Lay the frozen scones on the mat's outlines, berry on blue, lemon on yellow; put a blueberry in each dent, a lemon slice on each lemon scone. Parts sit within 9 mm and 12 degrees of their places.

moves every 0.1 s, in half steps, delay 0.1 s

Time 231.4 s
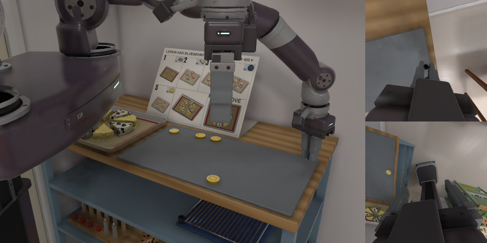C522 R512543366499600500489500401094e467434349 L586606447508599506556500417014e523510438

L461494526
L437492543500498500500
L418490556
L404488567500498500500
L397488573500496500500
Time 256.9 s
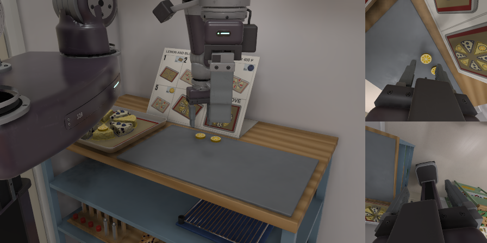C522 R512543366499600500489499401094e467435349 L513606507499600500597501525052e496484487

hold
hold
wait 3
L496496498
hold
L498498499
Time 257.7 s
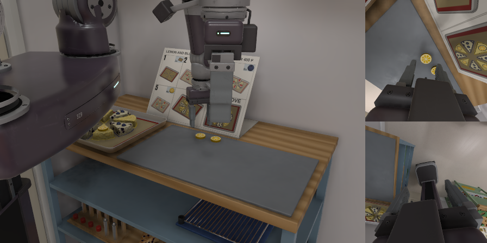C522 R512543366499600500489499401094e467436349 L513606507500600500597500525052e496484487

hold
L498510499
L496532500
L497544501
L498540499
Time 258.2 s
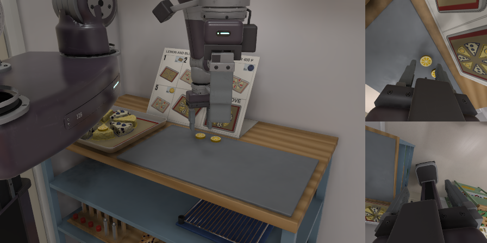C522 R512543366499600500489500401094e467436349 L513612508500600500597500525052e496490489

L496526498
L496514498
L498506499
hold
hold
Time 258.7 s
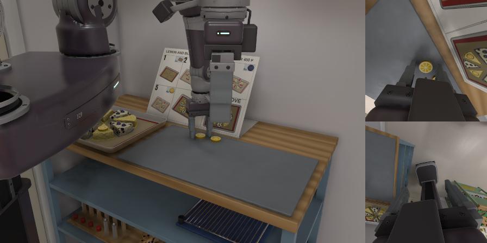C522 R512543366499600500489500401094e467435348 L513617508500600500597500525052e497495489

L498498499501500498480
hold
hold
hold
L497494496
L497480496500500500497
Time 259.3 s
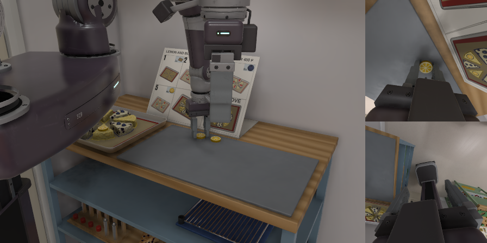C522 R512543366499600500489500401094e467436349 L513617508500600500597500525035e497494489

L498466499
L498454499
L497452496
L497468496
hold
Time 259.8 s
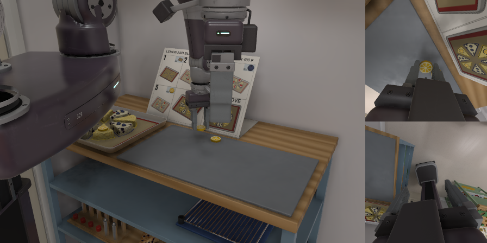C522 R512543366499600500489499401094e467436349 L513607508501600500597499525035e495485488

hold
hold
L480496508500502500497
L456492519500504500497
L430488531500504500500
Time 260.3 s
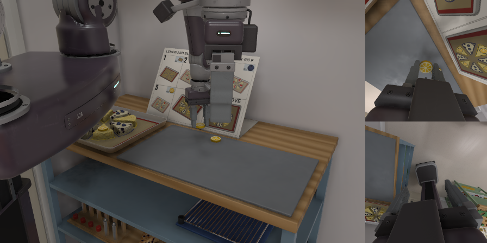C522 R512543366499600500489500401094e467435349 L510607509500600500597500524035e492484490

L407486542500506500500
L391486552500508500500
L383490555502508501500
L382492557502508501500
L380494556501508503500
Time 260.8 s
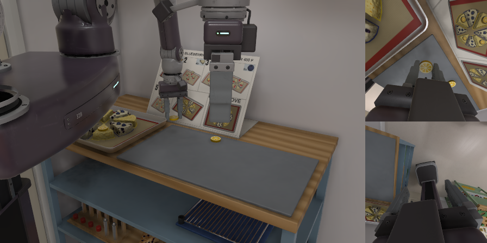C522 R512543366499600500489500401094e467436349 L483604523501600500599499517035e471482501

L380498556501508503500
L382502557501510503500
L394504551501508503497
L410504544502506501497
L434502531502504501497
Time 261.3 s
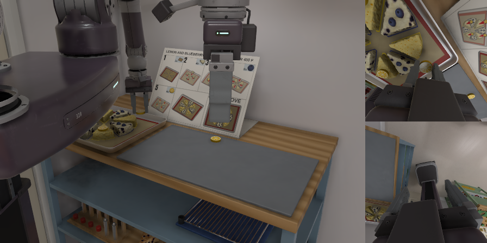C522 R512543366499600500489500401094e467436348 L452605538501600500600499509035e448486506

L457500520501502503497
L480500508501502503500
hold
L500498500
hold
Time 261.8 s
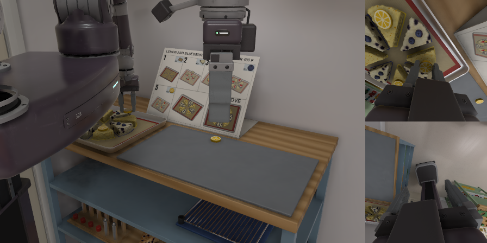C522 R512543366499600500489500401094e467435348 L444605542500600500600500507035e445488507

hold
L499498497
L499508497
L501528498
L503534499500500500497
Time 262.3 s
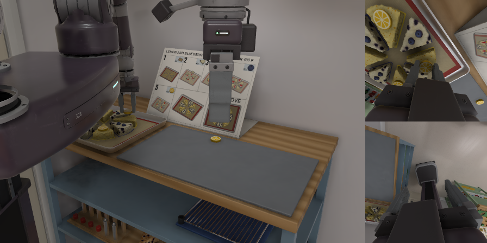C522 R512543366499600500489500401094e467436348 L444608542500600500600500507035e445491507

L501522498500500500497
L499508497501500498514
L499502497503500499509
L499498497502500501500
hold
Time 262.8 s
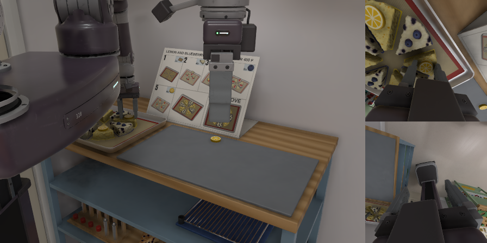C522 R512543366499600500489500401094e467435348 L445612542500600500600500507044e445493508

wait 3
L501498498
hold
L501498498
hold
hold
L506478496
L519460489
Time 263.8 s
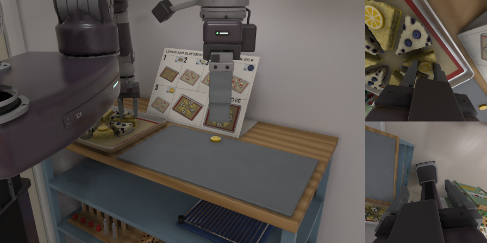C522 R512543366499600500489499401094e467436348 L445610542500600500600500507044e445492508

L552464470
L589474454
L611482444
L618488439498500499508
L621492436
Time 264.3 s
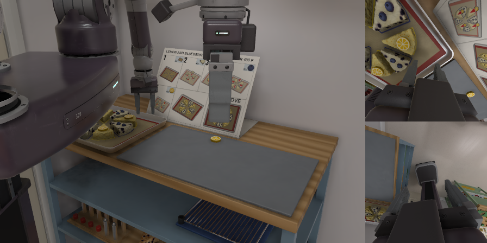C522 R512543366499600500489499401094e467436349 L469604530500600500600500508052e463482503

L621494438
L621498438
L621502436
L621504436
L620506440
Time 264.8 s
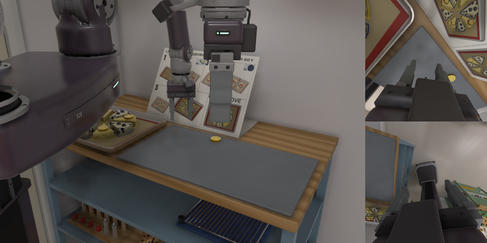C522 R512543366499600500489499401094e467436349 L503604513500600500600500508052e488482491

L611508444
L595508450
L569506462
L543502476
L521500488
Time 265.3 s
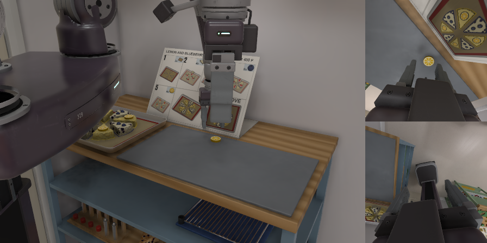C522 R512543366499600500489499401094e467435349 L525606501500600500600500508052e502486481

hold
L498498499500500500500
L498498499
L499498497
hold
